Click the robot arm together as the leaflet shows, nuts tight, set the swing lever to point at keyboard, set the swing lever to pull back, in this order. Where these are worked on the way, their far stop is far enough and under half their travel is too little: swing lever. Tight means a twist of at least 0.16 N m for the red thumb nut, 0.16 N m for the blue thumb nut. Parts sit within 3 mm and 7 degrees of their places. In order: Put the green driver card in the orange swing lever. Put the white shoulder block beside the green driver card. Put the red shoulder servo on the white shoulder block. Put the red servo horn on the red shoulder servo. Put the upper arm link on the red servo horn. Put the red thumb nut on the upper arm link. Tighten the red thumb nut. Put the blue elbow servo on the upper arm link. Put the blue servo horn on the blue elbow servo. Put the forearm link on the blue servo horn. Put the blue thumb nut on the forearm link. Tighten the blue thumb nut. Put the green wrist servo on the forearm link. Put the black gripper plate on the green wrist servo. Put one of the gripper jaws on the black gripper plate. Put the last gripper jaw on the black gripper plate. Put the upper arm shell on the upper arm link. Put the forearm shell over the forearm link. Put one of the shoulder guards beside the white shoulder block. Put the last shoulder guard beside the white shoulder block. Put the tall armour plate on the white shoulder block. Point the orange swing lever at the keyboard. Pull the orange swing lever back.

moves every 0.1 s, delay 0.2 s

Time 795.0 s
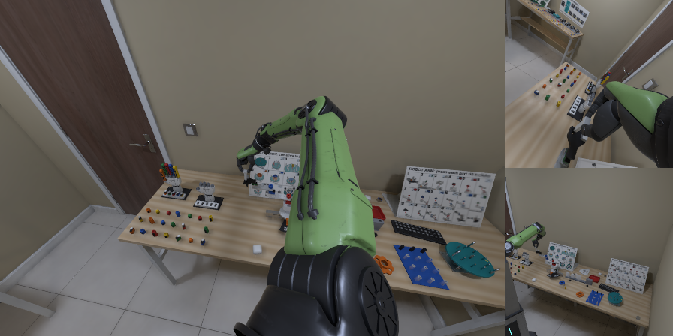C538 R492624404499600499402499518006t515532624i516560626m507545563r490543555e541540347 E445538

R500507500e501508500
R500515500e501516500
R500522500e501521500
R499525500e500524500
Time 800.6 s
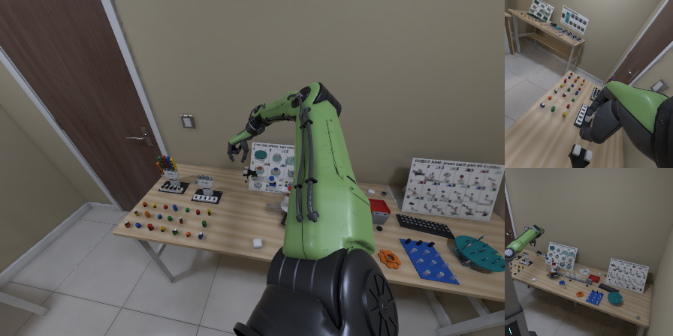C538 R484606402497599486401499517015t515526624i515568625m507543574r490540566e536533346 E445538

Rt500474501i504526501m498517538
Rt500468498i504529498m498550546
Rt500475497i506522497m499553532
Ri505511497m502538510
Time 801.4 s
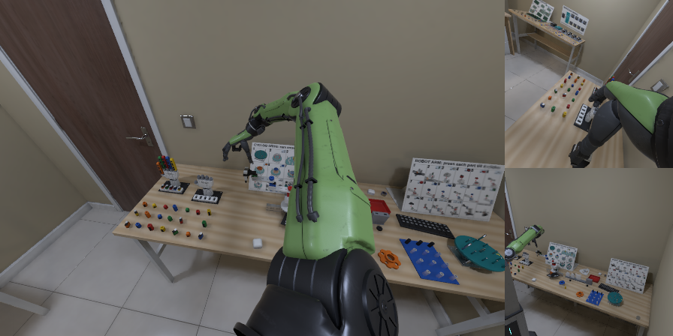C538 R484606402497599486401499517096t515488623i524606624m506605625r490540566e536533346 E445538

R500497499e501496500
R500497500e501496500
hold
hold
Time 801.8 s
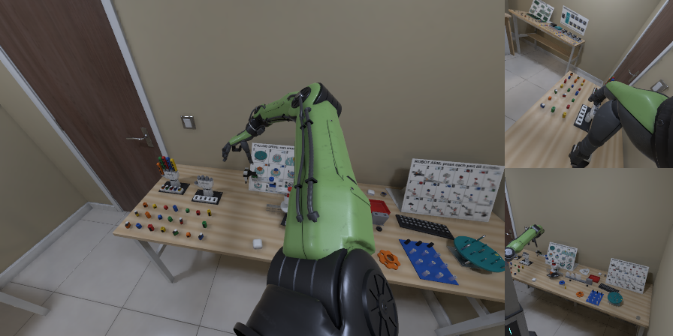C538 R484607402497599486401499517096t515488623i524606624m506606625r490540566e536533346 E445538

hold
B497500501
B489500505
B477500510
B465500516
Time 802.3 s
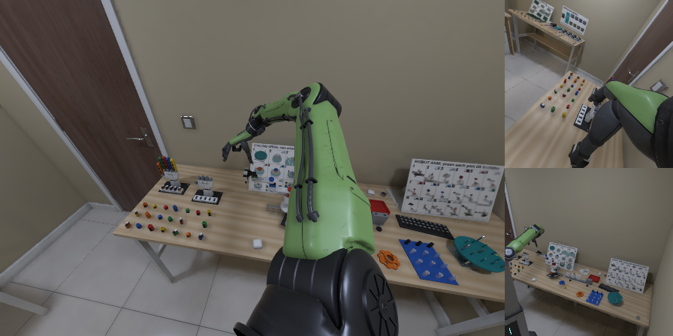C538 R484607402497599486401499517096t515488623i524606624m506606625r490540566e537533345 E445538

B454499521
R502498497 B446499525
R500499498 B439498527
B434498529
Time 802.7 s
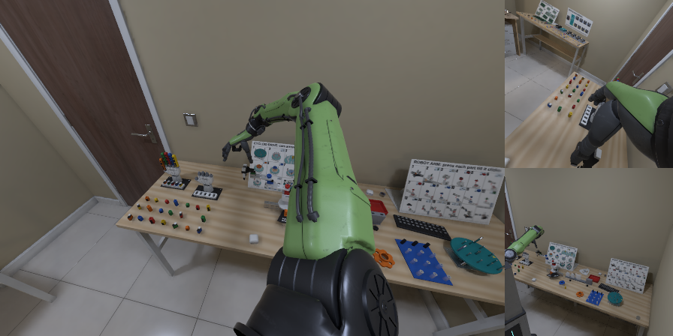C538 R484607402497599486401499517096t515488623i524606624m506606625r490540566e537533344 E445538

B431498531
B432498529
B434498529
B440498527
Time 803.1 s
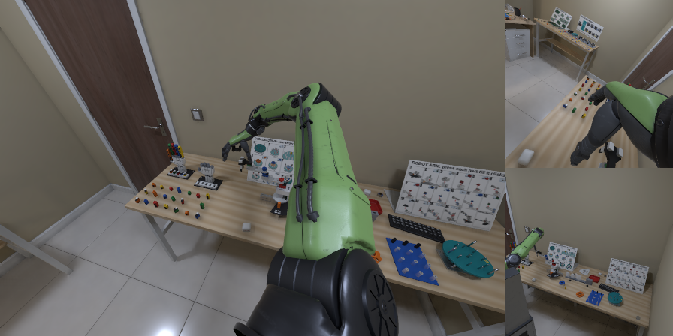C538 R484607401497599486401499517096t515488623i524606624m506606625r490540566e537533344 E445538

B448499523
B456499518
R499501502 B467499514
B479500510
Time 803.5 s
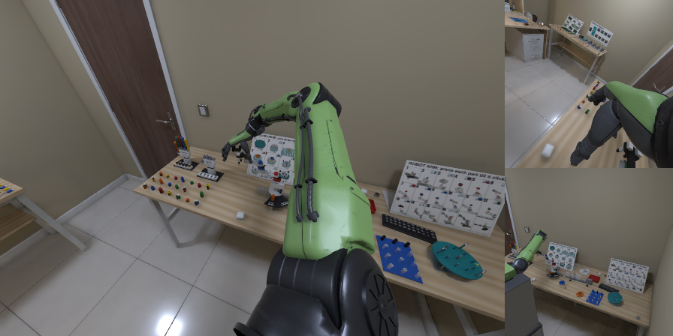C538 R484607402497599486401499517096t515488623i524606624m506606625r490540566e536533345 E445538

B491500503
B498500502
hold
B501500503
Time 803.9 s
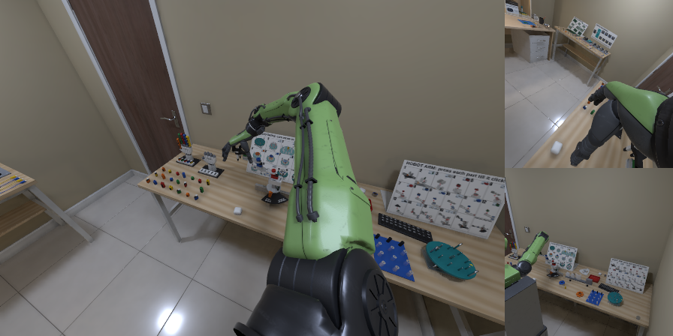C538 R484606402496599486401499517096t515488623i524606624m506606625r490540566e535533347 E445538

hold
hold
hold
hold
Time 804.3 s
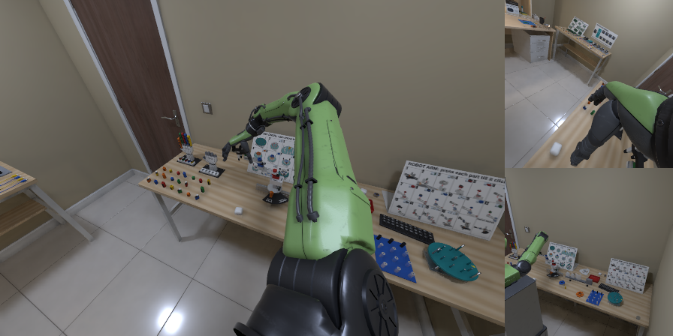C538 R484607402497599486401499517096t515488623i524606624m506606625r490540566e536533346 E445538

hold
R500502500
R500505499e500506500
R500511499e500512500
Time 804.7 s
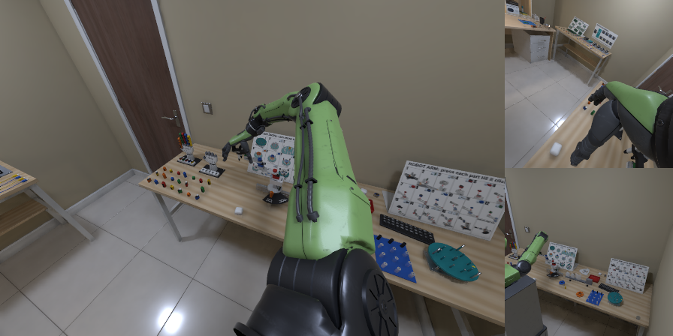C538 R484607402497599486401499517096t515488623i524606624m506606625r490540566e536533346 E445538

R500516500e500517500
R500519501e500519500
R500523501e500522500
R499527500e500524500
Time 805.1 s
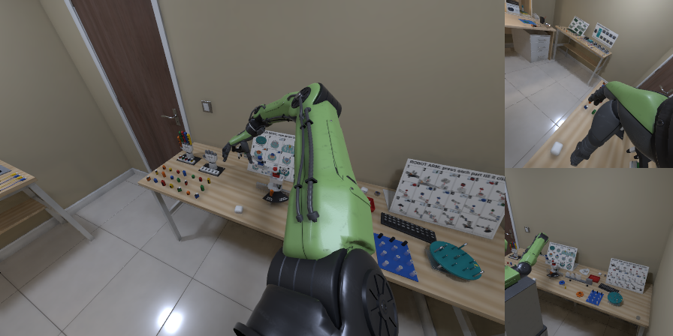C538 R484607401497599486401499517096t515488623i524606624m506606625r490540566e536534346 E445538

R499528500e500524500
R499526500e500524500
R500524500e500523500
R500523500e500523500
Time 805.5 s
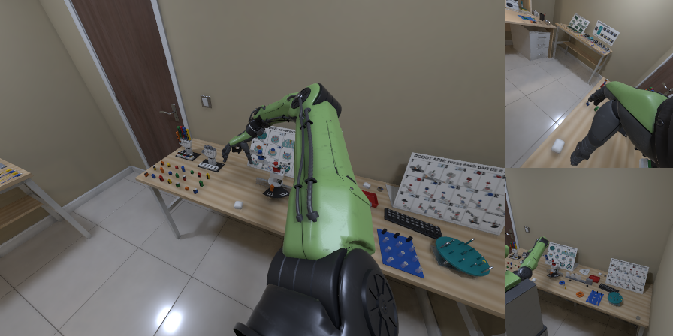C538 R484608401497599486401499517096t515488623i524606624m506606625r490540566e536535346 E445538

R500522501e500523500
R499523501e500523500
R499523500e500523500
R499525500e500523500
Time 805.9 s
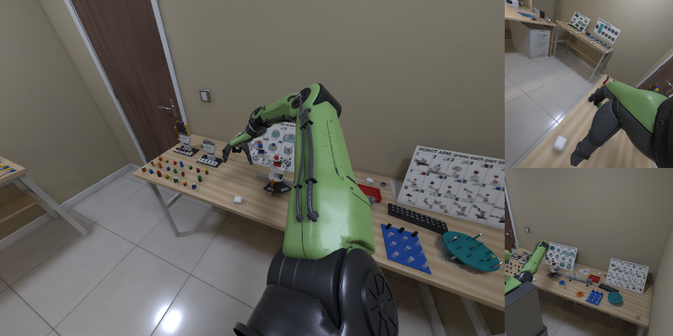C538 R484608401497599486401499517096t515488623i524606624m506606625r490540566e536535346 E445538

R500525500e500523500
R500525501e500523500
R500523501e500523500
R499523501e500523500
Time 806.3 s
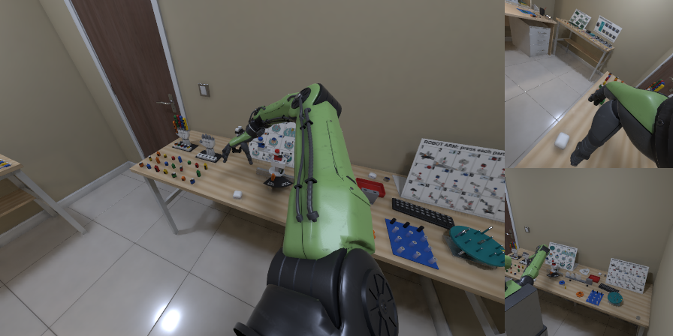C538 R484608401497599486401499517096t515488623i524606624m506606625r490540566e536535346 E445538

R499522500e500523500
R499523500e500523500
R500524500e500523500
R500524501e500523500
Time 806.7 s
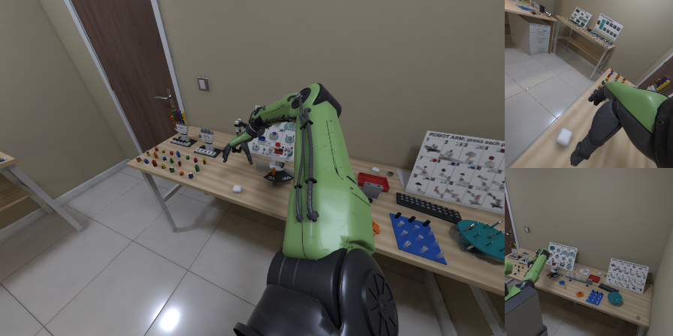C538 R484608401497599486401499517096t515488623i524606624m506606625r490540566e536535346 E445538

R500523501e500523500
R499523500e500523500
R499523500e500523500
R499522500e500522500
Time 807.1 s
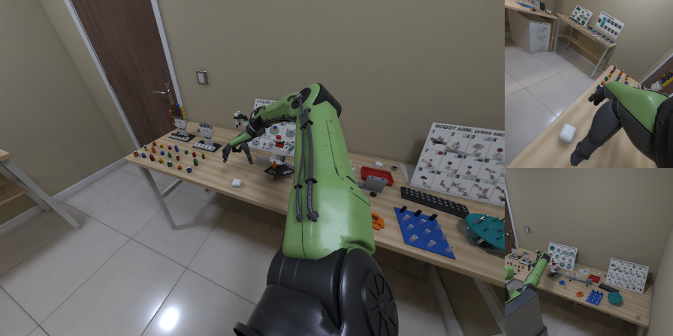C538 R484608402497599486401499517096t515488623i524606624m506606625r490540566e536535346 E445538

R500518501e499522500
R500513501e500516500
R500508500e500509500
hold
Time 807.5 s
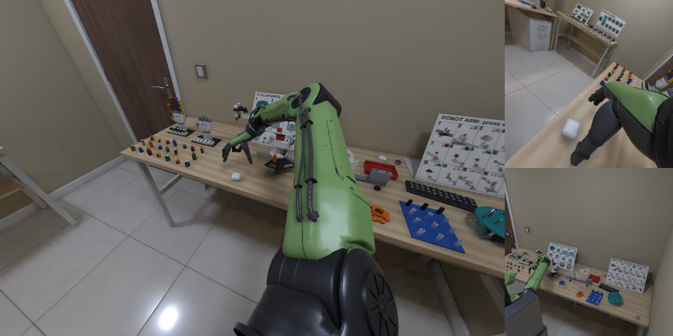C538 R484607402497599486401499517096t515488623i524606624m506606625r490540566e536534346 E445538

hold
hold
hold
hold
R494510494501499500500t500504501i500496501m500495500
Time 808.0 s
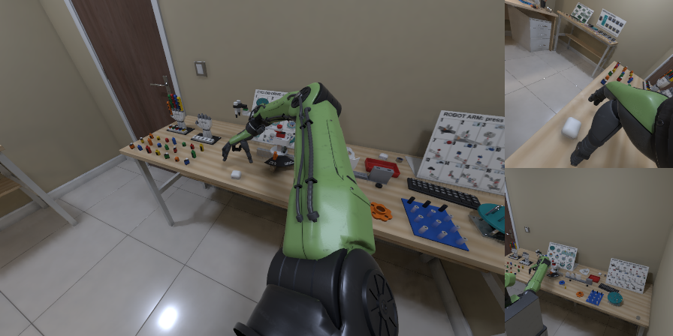C538 R484607402497599486401499517096t515488623i524606624m506606625r490540566e536533346 E445538

R488519488502499499500t500511501i500489501m500487500
R489523489503499499500t500515501i500487501m500487500
R494519494504500499500t500513500i500489500m500488500
R499512498t500512500i500489500m500489500
